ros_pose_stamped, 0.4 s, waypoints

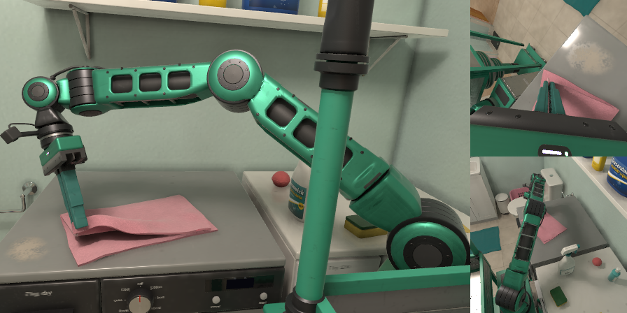R 471 569 915, -41 -28 -87, 72 49 -50, 4. Camera -219 408 1266, 94 -21 -28, -20 -98 7
pose: {position: {x: 0.4709, y: 0.5687, z: 0.9149}, orientation: {x: -0.453, y: -0.854, z: 0.227, w: 0.121}}
gripper: {position: 0.0042}

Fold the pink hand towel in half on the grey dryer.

pose: {position: {x: 0.4705, y: 0.5682, z: 0.9144}, orientation: {x: -0.453, y: -0.853, z: 0.228, w: 0.122}}
gripper: {position: 0.0442}
